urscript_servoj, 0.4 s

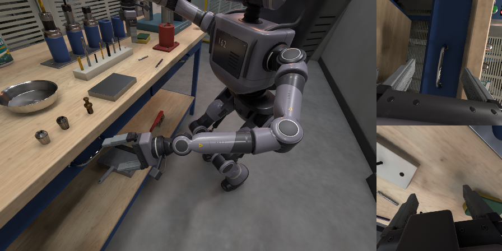R joints 118 52 -103 79 -75 102 -153, 486 -364 961, 0 0 -100, 0 -100 0, 94. L joints 61 46 -71 75 36 -9 -61, 695 261 812, 90 -36 -25, 19 -21 96, 94. Torso joints 230. Camera 676 666 1260, -36 -66 -66, -90 43 6
servoj([2.0677, 0.9052, -1.8019, 1.3799, -1.3023, 1.7886, -2.6716]) # right
rq_move(0) # right
servoj([1.0627, 0.7942, -1.2361, 1.3092, 0.6319, -0.1575, -1.0679]) # left
rq_move(0) # left
set_torso([0.230])

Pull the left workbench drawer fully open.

servoj([1.1325, 0.6187, -1.3072, 1.0756, 0.6539, -0.1006, -1.0812]) # left
rq_move(119) # left
